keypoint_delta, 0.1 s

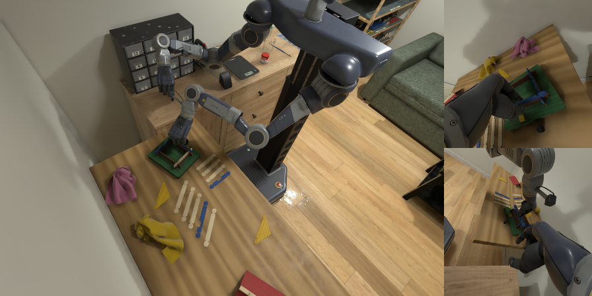R -181 771 836, 4 99 -15, 23 -16 -96, 21, tips 15 22 124, 15 72 126, 6 43 74, -10 40 66, -21 39 60. L -130 828 607, 0 100 0, 51 0 86, 0, tips 15 -35 124, 17 -51 126, 7 -43 71, -10 -40 63, -22 -39 57. Base. Camera 904, 7 82 57, 100 -8 0

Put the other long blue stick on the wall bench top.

R500500500501499495499501504t500500500i500500500m500500500r500500500l500500500 L500490500t500497499i500503499m500500500r500500500l501500500 B500500500
